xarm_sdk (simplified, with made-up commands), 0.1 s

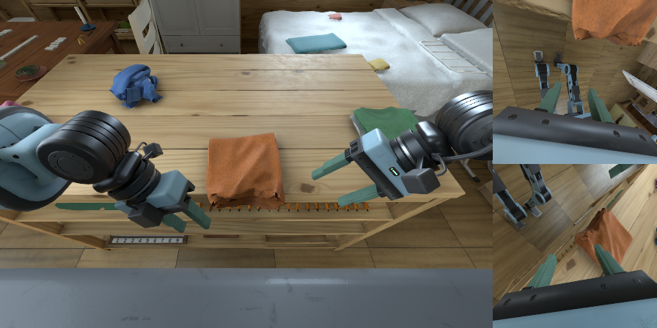R 371 -170 940, 0 59 -80, 44 72 53, 72. L 308 106 908, -18 -43 -89, -1 -90 43, 50. Base. Head 0 55. Camera 196 0 1270, 57 0 -82, 0 -100 0
right.set_servo_cartesian([370.7, -170.2, 940.3, 146.4, -15.1, 158.5])
right.set_gripper_position(558)
left.set_servo_cartesian([308.0, 105.7, 908.4, 153.9, 9.3, -5.2])
left.set_gripper_position(387)
base.move(0.0, 0.0, 0.0)
head.move(0.1, 55.0)

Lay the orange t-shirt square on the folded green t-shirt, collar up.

right.set_servo_cartesian([370.6, -165.2, 932.0, 141.8, -10.7, 166.0])
right.set_gripper_position(597)
left.set_servo_cartesian([315.9, 111.3, 906.0, 149.1, 6.1, -5.4])
left.set_gripper_position(418)
base.move(0.1, 0.0, 0.0)
